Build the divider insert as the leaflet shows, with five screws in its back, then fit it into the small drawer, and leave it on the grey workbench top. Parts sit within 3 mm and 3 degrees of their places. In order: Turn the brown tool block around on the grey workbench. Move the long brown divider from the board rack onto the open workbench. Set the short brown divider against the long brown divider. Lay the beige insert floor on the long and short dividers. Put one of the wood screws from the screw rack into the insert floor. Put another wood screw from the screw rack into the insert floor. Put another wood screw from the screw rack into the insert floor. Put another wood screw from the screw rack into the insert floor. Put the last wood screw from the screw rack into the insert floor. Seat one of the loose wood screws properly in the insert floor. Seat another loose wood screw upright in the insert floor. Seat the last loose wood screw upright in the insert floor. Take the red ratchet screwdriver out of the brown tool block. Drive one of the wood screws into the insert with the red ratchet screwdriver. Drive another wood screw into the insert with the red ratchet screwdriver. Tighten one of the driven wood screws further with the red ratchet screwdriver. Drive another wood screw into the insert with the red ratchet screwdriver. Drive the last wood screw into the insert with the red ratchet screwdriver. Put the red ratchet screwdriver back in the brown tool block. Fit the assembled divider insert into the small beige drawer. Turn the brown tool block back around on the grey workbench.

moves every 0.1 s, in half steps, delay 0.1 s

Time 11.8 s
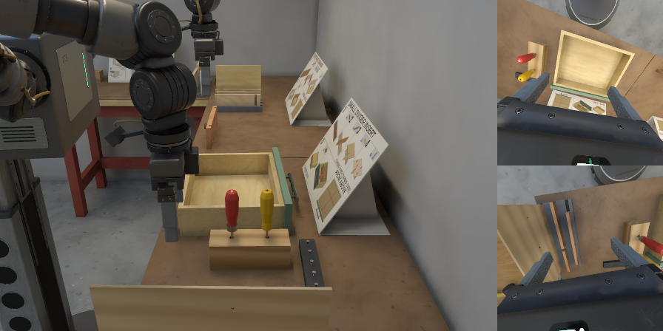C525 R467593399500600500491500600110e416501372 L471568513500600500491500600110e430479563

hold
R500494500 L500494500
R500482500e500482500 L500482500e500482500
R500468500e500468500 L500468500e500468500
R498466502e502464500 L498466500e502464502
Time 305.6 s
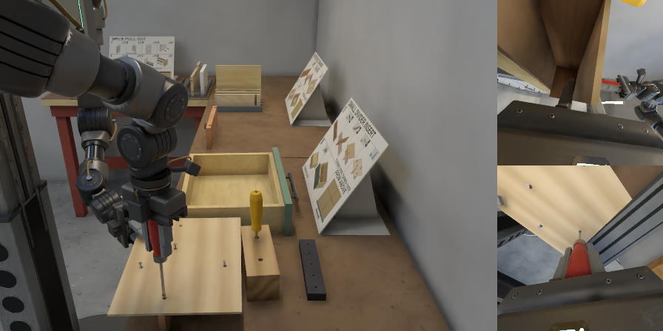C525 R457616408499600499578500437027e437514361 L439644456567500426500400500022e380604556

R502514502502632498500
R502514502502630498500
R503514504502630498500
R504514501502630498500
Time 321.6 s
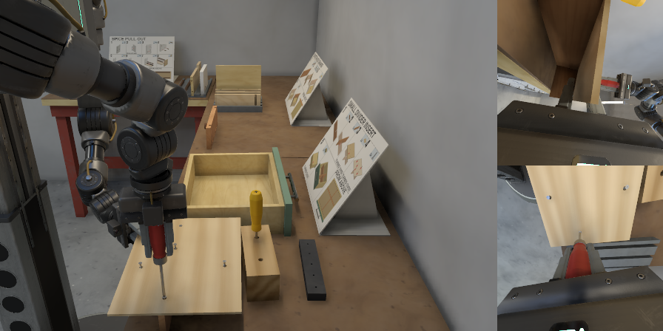C525 R457617408500600499597501526027e437515362 L438644456567500426500400500022e380604556

R502518500502418500500e505500503
R500518500502514500500
R500518500502590500500
R500520500502620500500
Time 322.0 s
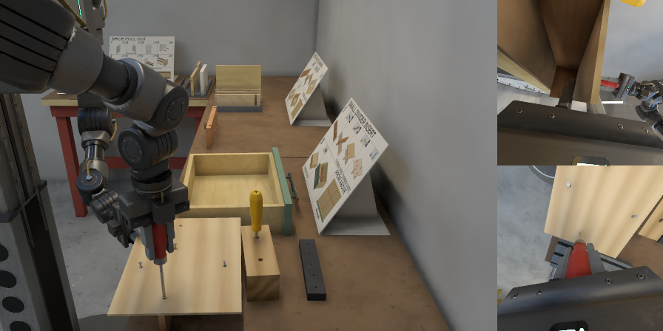C525 R457617408499600499585501552027e438513362 L438644456567500426500400500022e380604556

R500520500504626497500
R500520500504626497500e491516495
R500520500504628497500e491516495
R500520502504628499500e494516497
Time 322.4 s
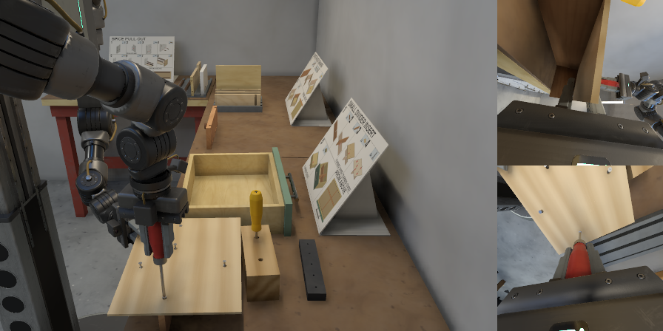C525 R457617408500600499596500471027e437515361 L438644456567500426500400500022e380604556

R500520502502630500500e493520495
R500520502502628498500e496520499
R500520502502628498500e496520499
R500520500504628497500e494514497
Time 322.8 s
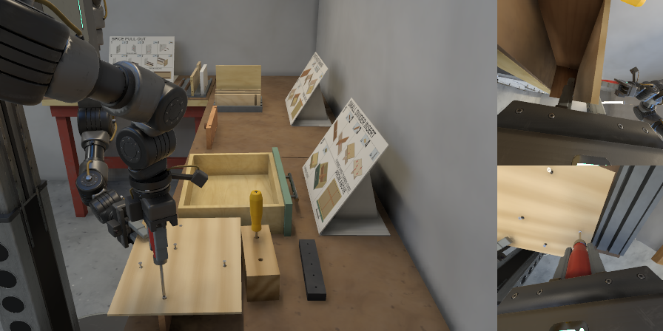C525 R457617409501600498529498404027e436517361 L438644456567500426500400500022e380604556

R502520500504626499500
R502522500504626499500
R502522502502628500500
R500522500502630498500
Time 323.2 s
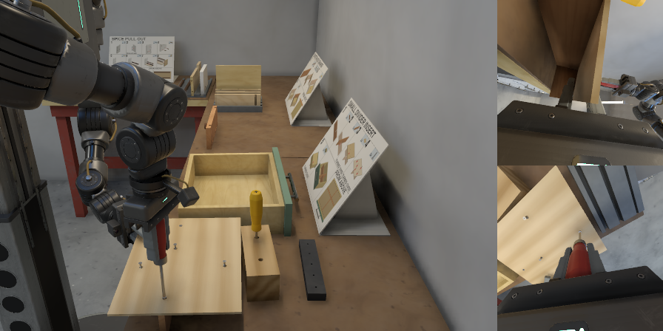C525 R457617409500600499456499410027e436518361 L438644456567500426500400500022e380604556

R502522500502628500500e498516500
R502522500504628499500e498510500
R502522500502628500500
R502522500502628500500
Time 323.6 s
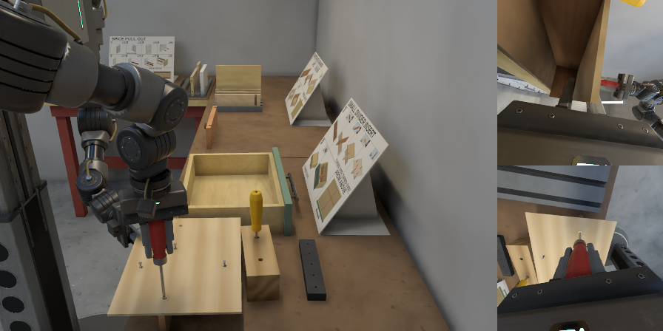C525 R457617409500600498403500475027e436519361 L438644456567500426500400500022e380604556

R504522497502630500500
R504520497504628499500
R504520497504628499500e494514499
R502522498502628498500e493512495
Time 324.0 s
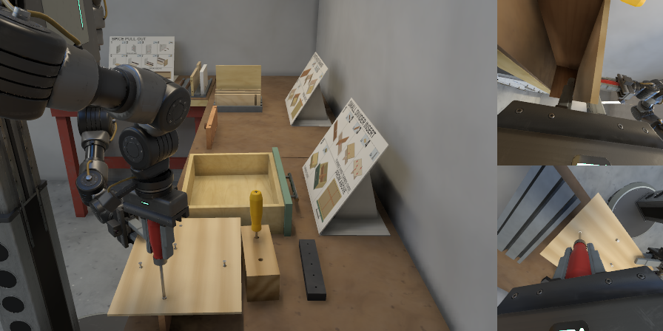C525 R457617409500600498419501558027e435521361 L438644456567500426500400500022e380604556

R502522498502628500500e494514497
R502522498502628500500e491516495
R502522498502602500500
R500522498502556500500
